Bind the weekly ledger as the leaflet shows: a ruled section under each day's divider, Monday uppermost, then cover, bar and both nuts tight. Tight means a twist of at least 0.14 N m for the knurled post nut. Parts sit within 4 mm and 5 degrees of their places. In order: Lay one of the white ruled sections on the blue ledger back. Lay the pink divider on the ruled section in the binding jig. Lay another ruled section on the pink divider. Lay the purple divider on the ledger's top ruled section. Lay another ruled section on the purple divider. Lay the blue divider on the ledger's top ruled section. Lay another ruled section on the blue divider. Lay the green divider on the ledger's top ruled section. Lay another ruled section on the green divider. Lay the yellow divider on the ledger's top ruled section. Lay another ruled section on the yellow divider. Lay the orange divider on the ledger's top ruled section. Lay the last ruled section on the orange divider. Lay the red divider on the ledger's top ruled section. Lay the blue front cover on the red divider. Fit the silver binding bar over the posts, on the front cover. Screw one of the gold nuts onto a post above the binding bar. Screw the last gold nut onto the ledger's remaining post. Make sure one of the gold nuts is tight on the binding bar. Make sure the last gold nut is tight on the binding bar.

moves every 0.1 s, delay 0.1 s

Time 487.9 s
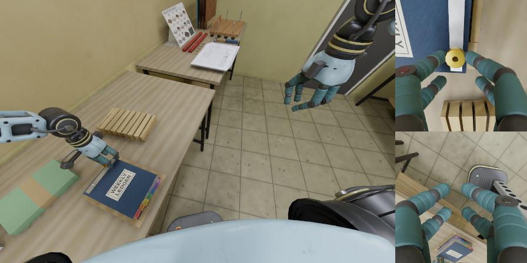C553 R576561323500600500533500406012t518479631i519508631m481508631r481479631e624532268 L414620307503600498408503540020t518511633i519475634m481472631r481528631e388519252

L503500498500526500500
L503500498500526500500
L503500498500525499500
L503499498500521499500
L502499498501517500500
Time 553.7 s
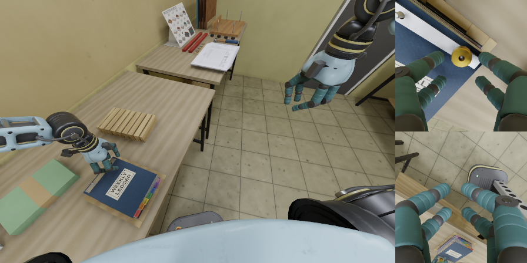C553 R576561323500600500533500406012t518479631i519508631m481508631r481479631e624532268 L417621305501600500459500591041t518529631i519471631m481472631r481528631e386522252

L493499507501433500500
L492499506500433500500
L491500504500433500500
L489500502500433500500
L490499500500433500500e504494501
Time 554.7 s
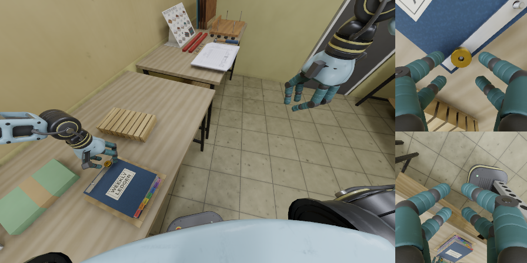C553 R576561323500600500533500406012t518479631i519508631m481508631r481479631e624532268 L412621307500600500413500451041t518529631i519471631m481472631r481528631e389517253

hold
hold
hold
hold
Lt500488500i500508501
Li500507501
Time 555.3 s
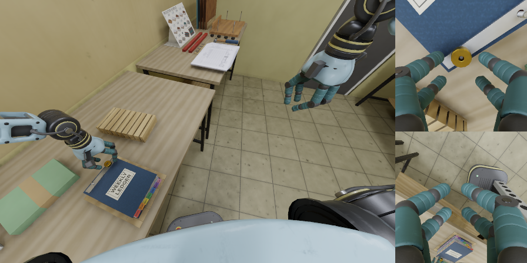C553 R576561323500600500533500406012t518479631i519508631m481508631r481479631e624532268 L412621307500600500415500447037t518526631i519473631m481472631r481528631e390517253

Li500507501
Li500509500
Lt501495499i500509499
Lt501493498i500510499
Lt501492498i500511498
Lt501490497
Lt500489496
Lt500489496
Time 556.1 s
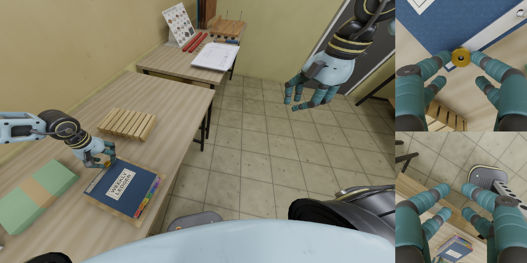C553 R576561323500600500533500406012t518479631i519508631m481508631r481479631e624532268 L412621307500600500415500447021t519517631i519481633m481472631r481528631e390517253

Lt499488495
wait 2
L501500500500504500500
L501500501500508500500
L502499501500515500500
L503499501500520501500
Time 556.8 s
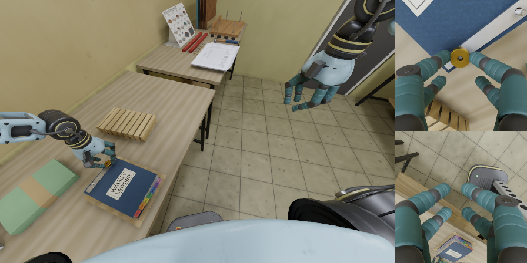C553 R576561323500600500533500406012t518479631i519508631m481508631r481479631e624532268 L412621307500600500412500453021t519517631i519480634m481472631r481528631e389517253

L504499501501523501500
L504499502501525500500
L504499502501526500500
L505499502500526500500
L505499501500526500500
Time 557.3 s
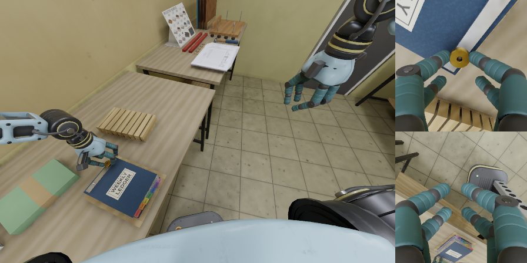C553 R576561323500600500533500406012t518479631i519508631m481508631r481479631e624532268 L413621308500600501401500484020t519516630i519480634m481472631r481528631e389518253

L506499500500526500500
L506499500500526500500
L506499500500526500500
L505499500500526500500
L505499500501526500500
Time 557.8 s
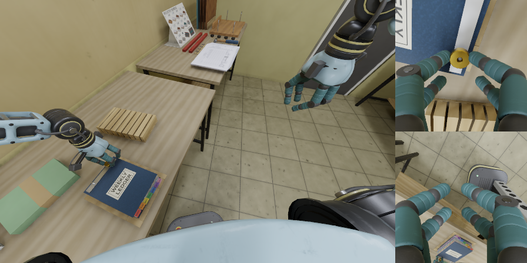C553 R576561323500600500533500406012t518479631i519508631m481508631r481479631e624532269 L414621308500600500402500518020t519516630i519480634m481472631r481528631e389519254

L506499500501526500500e497505499
L506499499501525500500
L505499498500522500500
L505499497500518500500
hold
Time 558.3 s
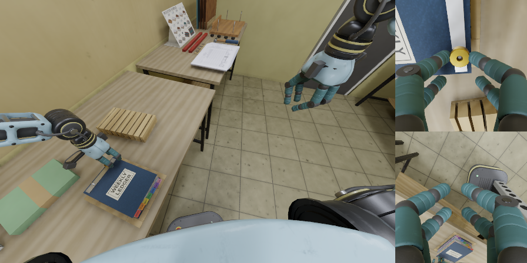C553 R576561323500600500533500406012t518479631i519508631m481508631r481479631e624532268 L416621307500600501412500548020t519516630i519480634m481472631r481528631e387521253

hold
hold
hold
Lt500510500i500493500
Lt500515500i500490500
Lt500515499i500490500
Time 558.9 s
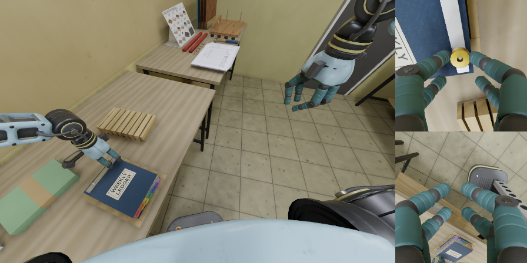C553 R576561323500600500533500406012t518479631i519508631m481508631r481479631e624532268 L416621307501600500415500552027t519521630i519478634m481472631r481528631e387521253

Lt500510500i500494499
Lt500501500i500499498
L499500499t500497501i500501498
Lt500496501
hold
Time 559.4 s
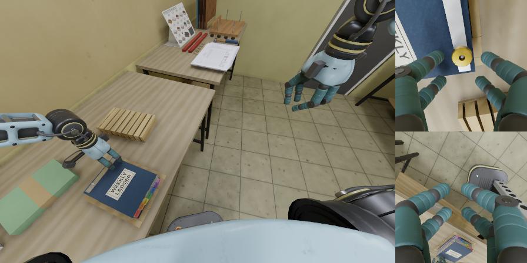C553 R576561323500600500533500406012t518479631i519508631m481508631r481479631e624532268 L416621307500600500415500552043t519530631i519471632m481472631r481528631e387521253

hold
hold
Lt500495500i500506499m500505500r500495500
hold
Lt500495500i500506500m500505500r500495500
Lt500495500i500505500m500505500r500495500
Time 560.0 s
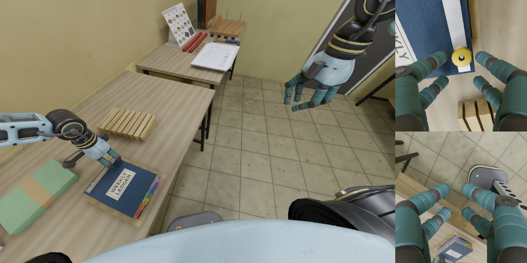C553 R576561323500600500533500406012t518479631i519508631m481508631r481479631e624532268 L416621307500600500415500552031t519524631i519477631m481476631r481524631e387521253

Lt500495500i500505500m500505500r500495500
Lt500495500i500505500m500505500r500495500
Lt500499500i500505500m500505500r500495500
Li500501500m500505500r500495500
Li500500499m500505500r500495500
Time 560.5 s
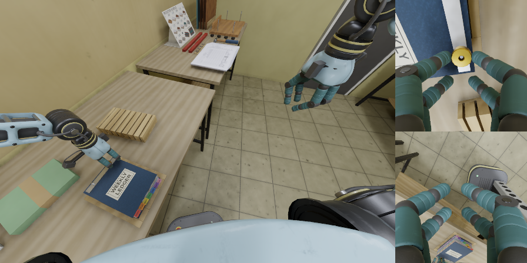C553 R576561323500600500533500406012t518479631i519508631m481508631r481479631e624532268 L416621307500600500415500552024t519520631i519481632m481483631r481517631e387521253

Lm500505500r500495500
Lm500505500r500495500
Lm500505500r500495500
Lm500505500r500495500
Lm500505500r500495500
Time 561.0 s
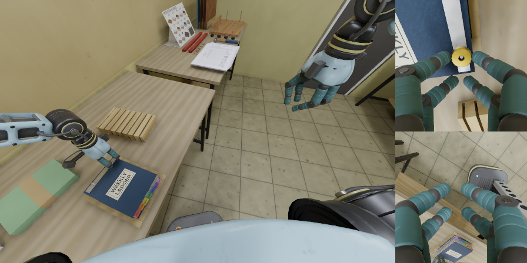C553 R576561323500600500533500406012t518479631i519508631m481508631r481479631e624532268 L416621307500600500415500552024t519520631i519480631m481490631r481510631e387521253

Lm500505500r500495500
Lt500494498i500507498m500506497r500494497
Lt500487495i500518493m500516491r500484491
hold
Li500518494m500515492r500485492
Lt499488496i500518493m500516491r500484491
Li500519493
Lt500487495i500519492m500517490r500483490
Li500520492m500518490
Lt500486495i500521491r500482489
Li500522491m500519489r500481489
Lt500485495
Li500523490m500520488r500480488
Lt500484494i500524489m500521487
Lr500479487
Li500525488m500522486r500478486
L500499499500502500500t499483493i500526488m500523486
L500499499500503500500i500526487r500477485
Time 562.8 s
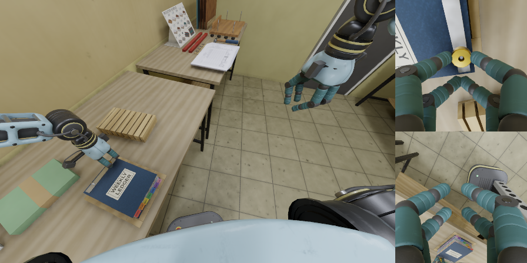C553 R576561323500600500533500406012t518479631i519508631m481508631r481479631e624532268 L416621307501600500415500552020t519518630i519482630m481495630r481505630e387521253

L501499499500506500500t500482493i500527487m500524485r500476485
L501499499500508500500t500480491i500530484m500527482r500473482
L502500499500511500500t500478490i500534481m500530479r500471479
L502500499500512500500t500477489i500535479m500531477r500469477
L503499499500513500500
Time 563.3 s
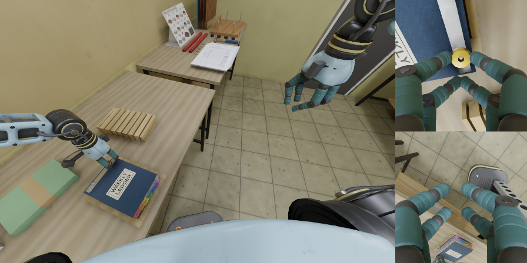C553 R576561323500600500533500406012t518479631i519508631m481508631r481479631e624532268 L416622307501600500420500560019t519517630i519482630m481495630r481505630e387521253

L502499499501512500500
L502499499501513500500
L502500499501513500500
L503500499500513500500
L502500498500513500500
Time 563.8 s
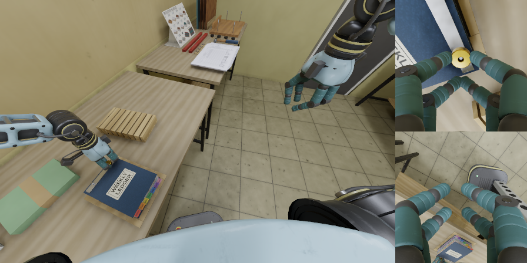C553 R576561323500600500533500406012t518479631i519508631m481508631r481479631e624532268 L417622306501600501431500573019t520517630i519482630m481495630r481505630e387522253

L502500498500512500500
L502500498500512500500
L502500498500512500500
L501500498500513500500
L501500498500513500500
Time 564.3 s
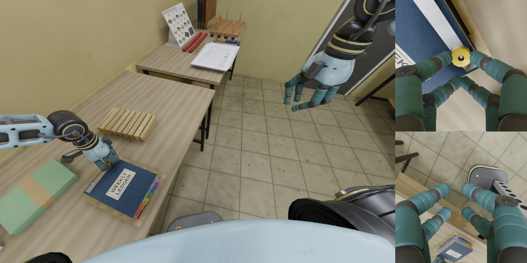C553 R576561323500600500533500406012t518479631i519508631m481508631r481479631e624532268 L417622306501600500444500583019t520517630i519483630m481495630r481505630e386522253

L501500497500513500500
L501500497501513500500
L500500497501513500500
L500501497500512500500
L500501498500510500500
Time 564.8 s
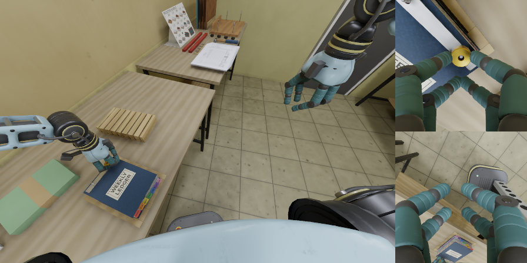C553 R576561323500600500533500406012t518479631i519508631m481508631r481479631e624532268 L417622305501600500459500591019t520517630i519482630m481495630r481505630e386522252

L500501498500507500500
hold
hold
hold
L499501498500504500500
